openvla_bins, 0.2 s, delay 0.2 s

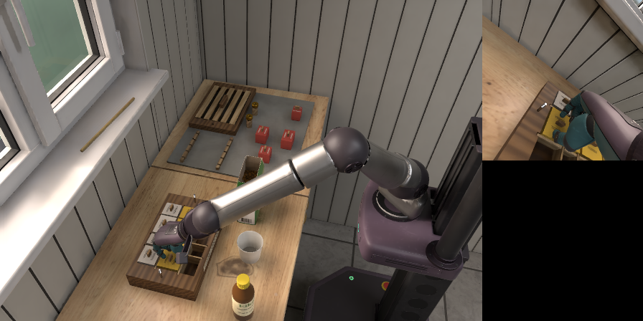R -194 266 1132, -2 71 71, -95 -23 20, 15, tips 15 26 124, 15 68 125, 7 44 72, -10 41 63, -22 40 57. Base. Camera 1052, -1 -72 -69

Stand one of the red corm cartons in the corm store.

131 111 118 128 128 128 39 128 128 128 128 128 128 128 128 128 128 128 129 128 128 129 128 128 128
